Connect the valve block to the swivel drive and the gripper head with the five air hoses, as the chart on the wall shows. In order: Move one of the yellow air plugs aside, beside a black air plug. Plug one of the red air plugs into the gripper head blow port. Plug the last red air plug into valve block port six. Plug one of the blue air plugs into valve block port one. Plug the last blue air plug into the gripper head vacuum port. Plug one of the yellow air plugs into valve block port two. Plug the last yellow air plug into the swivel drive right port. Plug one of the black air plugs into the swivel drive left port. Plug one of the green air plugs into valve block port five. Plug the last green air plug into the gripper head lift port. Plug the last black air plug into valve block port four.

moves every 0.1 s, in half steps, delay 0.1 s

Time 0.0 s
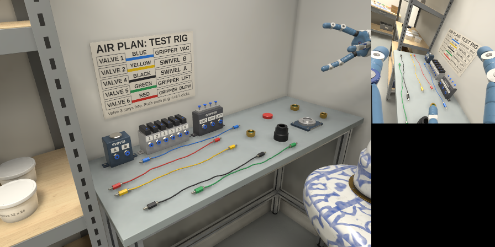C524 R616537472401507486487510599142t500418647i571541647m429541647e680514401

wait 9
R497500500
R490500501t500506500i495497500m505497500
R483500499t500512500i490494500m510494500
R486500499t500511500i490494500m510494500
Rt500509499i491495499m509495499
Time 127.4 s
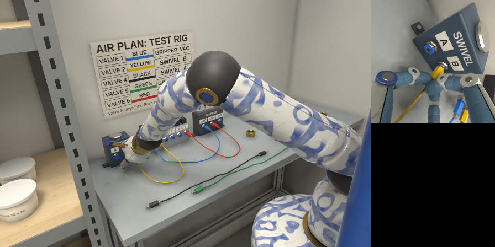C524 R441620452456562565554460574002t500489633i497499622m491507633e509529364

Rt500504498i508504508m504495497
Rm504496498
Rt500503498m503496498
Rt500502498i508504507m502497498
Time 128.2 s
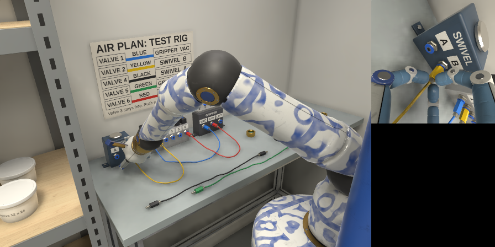C524 R441619452456562565554460574017t500482633i513508632m486508633e509529364

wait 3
Ri501500500
hold
R500498500
R502496499
R503492495497502500500
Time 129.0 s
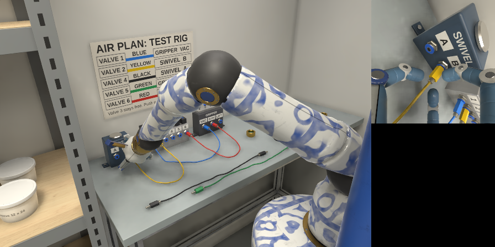C524 R441619452456562565554460574031t500477633i520512633m480512632e509529364

R508484491495502497500
R510474484487500490500
R515462477476500484500
R524460467473492484500
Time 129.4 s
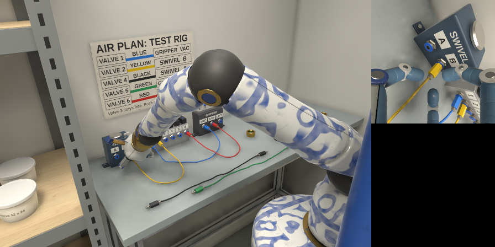C524 R442616450458566562553462576031t500477633i520512633m480511632e510528360

R535472452479478484500e545442507
R543486448484462487500e568422540
R540496451489452491500
R535500455492446494500
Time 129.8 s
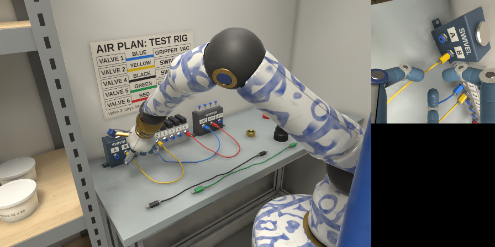C524 R449611441459579546537469587031t500477633i521512633m480511632e518518360

R532500457495444497500
R529498460497442500500
R529498463498442501500
R529498463498442501500
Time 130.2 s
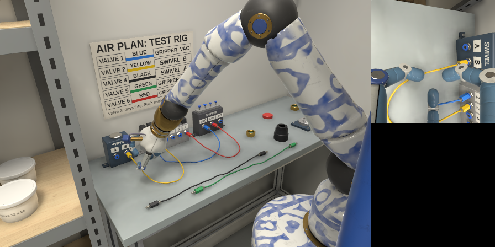C524 R455611431447581525500470595031t500477633i521512633m480511632e536506378

R529500463498442501500
R529500463497442500500
R531502463497442500500
R533504462499444498500
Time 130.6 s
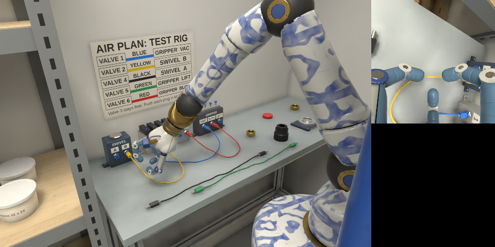C524 R461611423442581503463470588031t500477633i521512633m480512632e546504388

R533506459500444500500
R534508453497444500500e502504512
R538512446497442500500
R530522446499454498500
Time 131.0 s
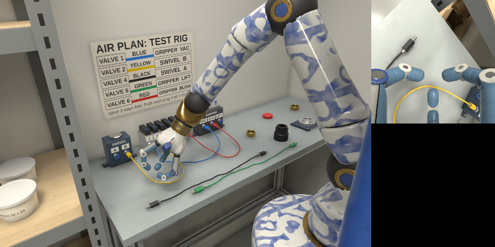C524 R468612414445581480431470566031t500477633i521512633m480512632e549504391

R514536451499474498500
R501534465
R499518483
hold
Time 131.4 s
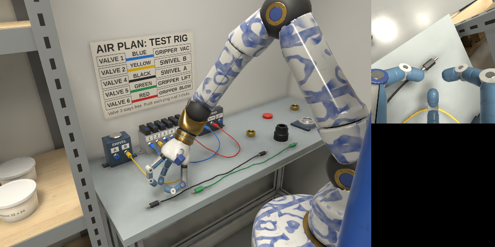C524 R472618404451581468418471550031t500477633i521512633m480512632e547506393

hold
hold
R484526490500502500500
R470552481500504500500
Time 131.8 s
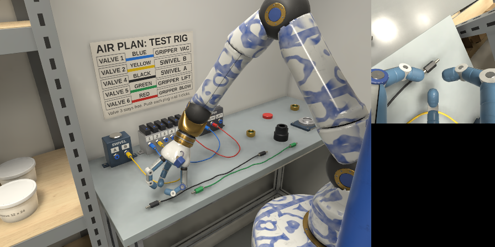C524 R472619403451581468418471550031t500477633i521512633m480512632e547506393

R470558481
R482544489
R493522495
hold
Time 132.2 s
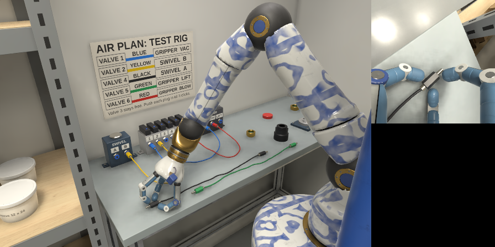C524 R467629400451581468419471551030t500477632i521512633m480512632e541512399

R497506500m499500501
Rt500498501
Rt500502501i498499500m501498501
Rt500505500i493496500m506496500
Ri496498500m503497500
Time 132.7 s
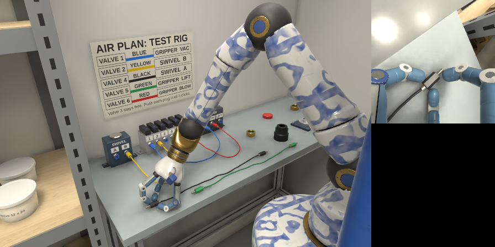C524 R467629400452582469419472551030t500478632i520511632m481512632e540512398

Rt500504500i496498500m504497500
Rt500503501i495498500m503497501
Rt500503501i496498500
Rt500501500i499499500m500499500
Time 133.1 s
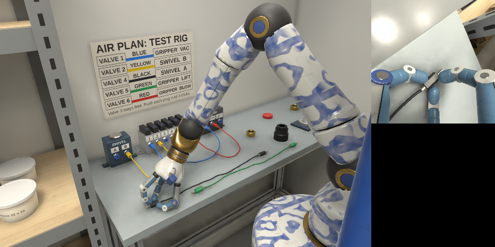C524 R467629400452582469419472551018t500483632i515509633m486509632e540512399

Rt500505496i493495494m508494494
Rt500502498i496498497m504497497
Rt500503499i496498498m504496498
R500500500t500503499i499500501m504496497
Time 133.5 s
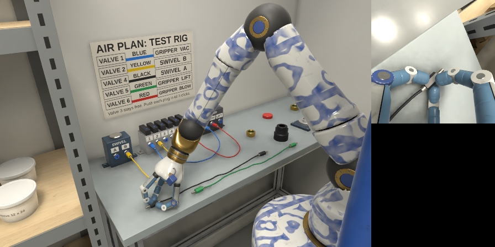C524 R467630400451582469419471551012t500485631i510506630m488508632e540512399

R500494500i500500502m503496498
R500486500
R501474502m504495497
R505466503t500503498i499500499m505495496
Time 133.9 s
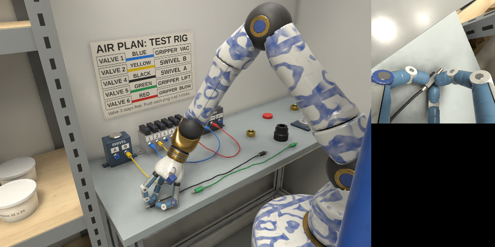C524 R467628400451581469419471551011t500485632i510506631m488508632e541512398

R510464505t500505497i497499498m506494495
R510464505t500506497i496498498m507493495
R505478503m508493494
R501492502t500506496m508492493
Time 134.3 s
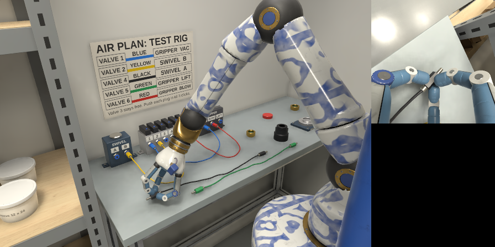C524 R468621401451581469419471551010t500485632i509505630m488508633e544508394

Rt500505497i500500501m506493494
Rt500504497i502501502m505493495
R500494500t500503498m504494496
R494470508501506502500i503502502m503494496
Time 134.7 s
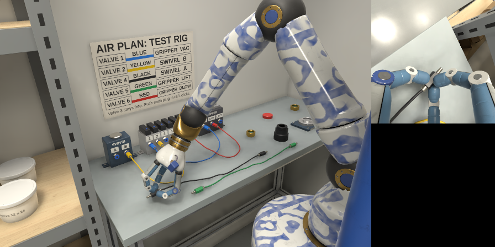C524 R468620401451581469419471551010t500485632i508505630m488508633e545507394

R486440517503512503500m503495497
R479414525504526505500t500503498
R476404528507540505500i499499499m503496497
R476406528510548505500
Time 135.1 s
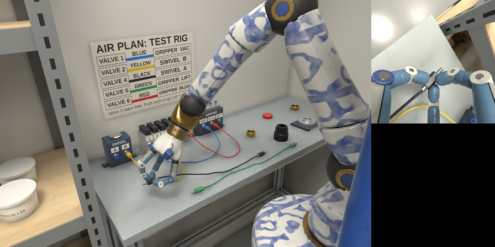C524 R465609404447581475425469559012t500485632i510506632m488508633e549503388

R478412527511552507500
R479420528512552505500t500504498i498499499m504495496
R479426528511552504500t500504497m505494495
R472436535513552502500t500505497i497499499m506494495
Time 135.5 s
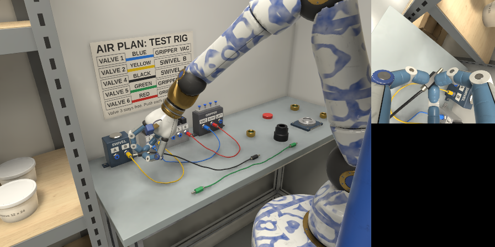C524 R461590411439579502452461579011t500485632i509505631m488508633e557496374

R464452544513552502500m506493495
R456484550514552501500m506493494
R454514554513552500500i499499500
R456538553514554498500m506494495
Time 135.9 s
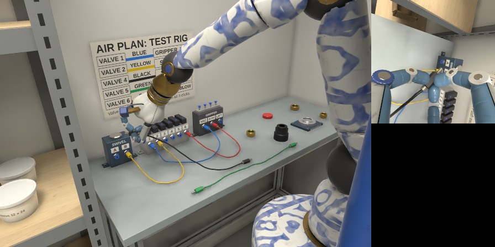C524 R454580420444577530484455588010t500485632i508505630m488508633e553496367

R460550552516554497500t500504497i501500500m505494495e373564424
R459560548517552496500i501500501
R459568545516552494500t500504498i502501502m504494496
R466586537513552494500i501500501
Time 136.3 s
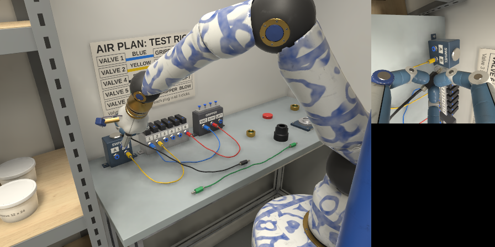C524 R445590431461575554515447584010t500485632i508505630m488508633e529508355

R471600530513548494500t500505497m505494495
R472602532509534495500
R474594538506518498500t500504497
R480572538502508499500
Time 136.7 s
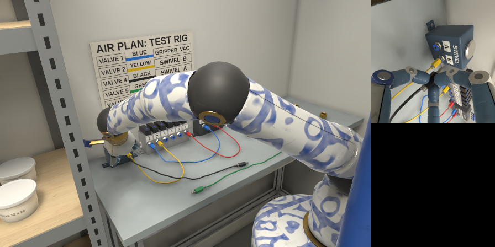C524 R438608438484571568538441571011t500485632i509505631m488508633e507533349

R483548530m505494496
R490526519m505494495
Rt500505497
Rt500504498i501501501m504494496
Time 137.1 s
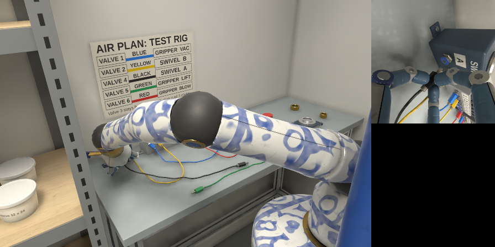C524 R434619445487571570541440569011t500485632i509505631m488508633e501544354

hold
hold
hold
R493500504499500498500
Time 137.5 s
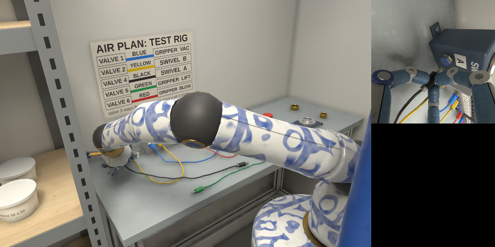C524 R434619445487571569540440569012t500485632i510506632m488508633e501544354

R485502510496500495500
R488502510
R495500507
R497498505498498501500m504495497
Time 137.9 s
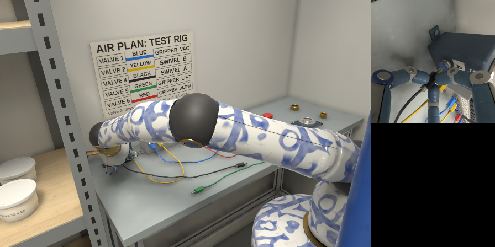C524 R432619446489572568539440570012t500485632i510506632m488508633e500546358

R496500508i499499499m504495496
R498500507
Rt500503498m504496497
Rt500503499m503496498
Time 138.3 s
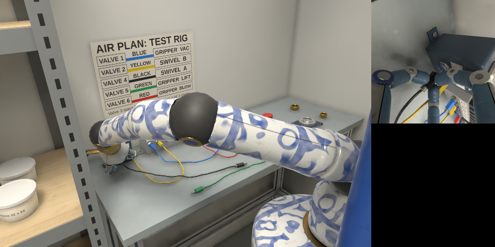C524 R432619447488573568539441571011t500485632i510506631m488508633e500546359

hold
hold
R497498500505504503500t500503498i499499499m504496497
R496498501510504505500t500506496i496498497m507494494
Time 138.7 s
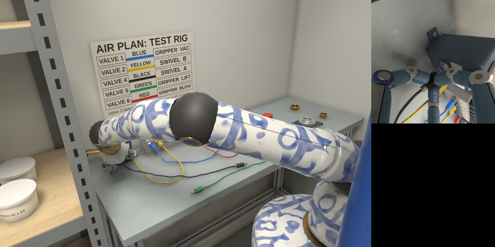C524 R432619447488573568539441571011t500485633i509505631m488508633e500546359

R494498502511500507500t500507495i494497495m509492492
R497498505512498508500i495497496
R498498507509496508500t500508495i495497497m511491491
R496498508505498503500t500510494i496498498m512490490
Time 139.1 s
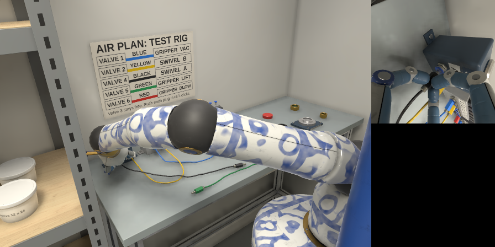C524 R431619447485567573542438566007t500485632i505503627m488508633e499548355

Rt500511493i495497497m514490488
Rt500512491i495497496m516489486
Ri495497496m516489485
Ri496498498m516489486
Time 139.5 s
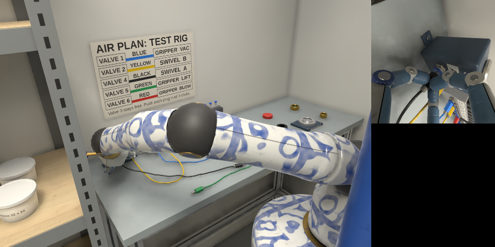C524 R430619448484565574543437565006t500485633i503502626m488508633e499549354

Rt500509494i497498499m512491490
Rt500503498i499500500m504497497
R500498503t500499500i501500500m499500500
Rt500498500i502501500m499501500
Rt500498500m498501500
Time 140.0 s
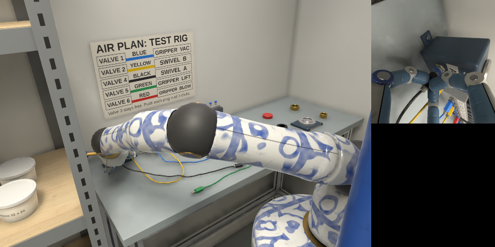C524 R430619448483565574543437565007t500484633i503501625m487508633e499549354

R500500500t500497500i503502501m498501500
Ri507504503m497501500
Rt500499500i509505505m498501500
Ri508505505
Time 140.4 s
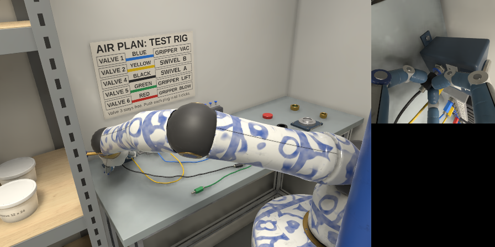C524 R430619448483565574543437565014t500481633i508504627m485509633e499549354

Ri506504504
hold
R502500499501498502500
R505502496505494503500i501501501
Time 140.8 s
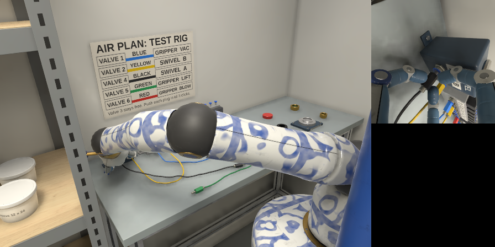C524 R430619448483565574543437565020t500482633i515509632m484509633e499549354

R508502491508492504500
R510504487510490505500
R508504488510490505500
R508504491507490505500
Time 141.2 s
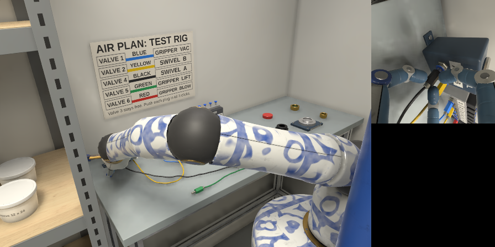C524 R432620446476560576541435564021t500482633i515509632m484510633e500549349

hold
hold
Ri501500500
hold
Rt500503500i498498500m503498499
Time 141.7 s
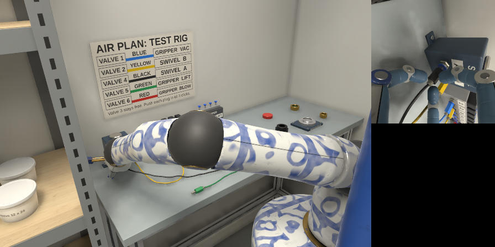C524 R432620446473558577540434564021t500482633i516509632m484510633e500549345

R502498499t500505500i496498500m505497499
R503498497t500505500i496498500
Rt500505500i496498500m504497500
R500500500503500500500t500501499i498499499m502499499
R498500504t500504496i493496495m507496495
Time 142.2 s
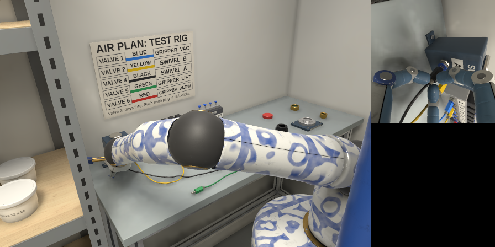C524 R433620445473558577540434564011t500487633i512507632m488507632e501549345

R496500508500500500500t500502497i497498497m504497496
R495500512t500503498i497498498m504497498
R493500516i499499500
R491500521t500503500m504498500
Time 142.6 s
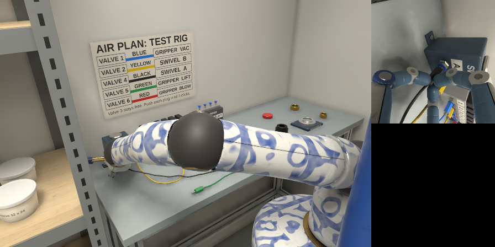C524 R432620446473558577540434563007t500487631i508505630m489506631e500550345

R490500522
R490502522
R492502515
R495502507
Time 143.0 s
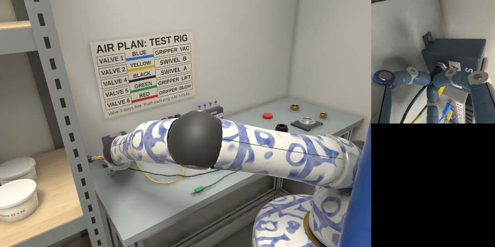C524 R432619447473558577540434564007t500487631i508504630m488506631e500550347

R500502497
R502502496
R502502496m505497497
Ri499500500m504497497
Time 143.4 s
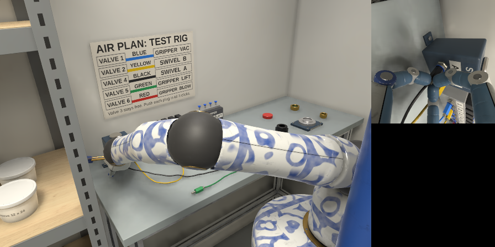C524 R432619447473558577540434563006t500488632i508504630m490506632e500550346

R502502499t500502498
Rt500503498i497499499m504496496
Ri497498498m505495495
Ri497498498m504496496
Rt500501500i499499500m501499499
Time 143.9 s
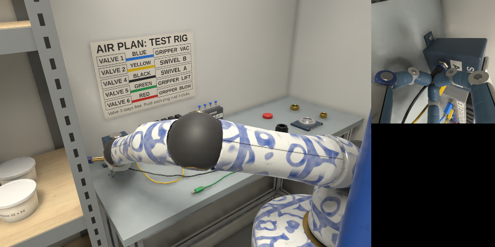C524 R432620446473558577540434563006t500489632i508505630m490507632e500550345

Rt500499500i501500500m499500500
Rt500498500i501501500m499501500
Rt500497500i502501500m498501500
Rt500497500i503502500m497501500
Rt500494500i506503500m494503500
